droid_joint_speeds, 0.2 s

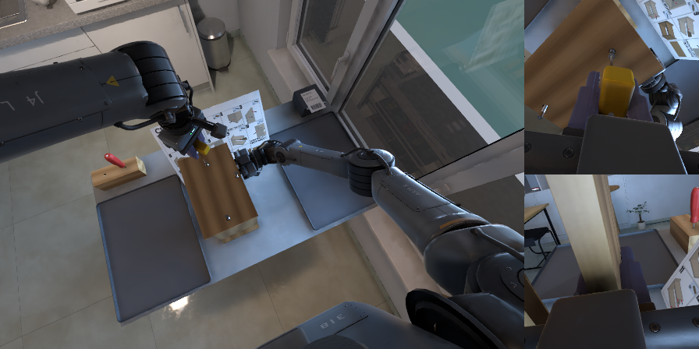R joints 44 19 -86 45 -8 64 38, 505 11 221, 0 100 0, 100 0 0, 20. L joints 122 4 -131 92 -50 30 -143, 505 30 443, 0 0 -100, 63 -78 0, 26. Torso joints 657. Base. Camera 209 -21 962, 30 -13 -94, -40 -92 0

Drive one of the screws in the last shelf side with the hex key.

[0.00, 0.00, 0.00, 0.00, 0.00, 0.00, 0.00, 1.00, -0.21, 0.12, 0.31, -0.11, -0.43, -0.11, 1.60, 1.00, 0.001, 0.000, 0.000, 0.00]
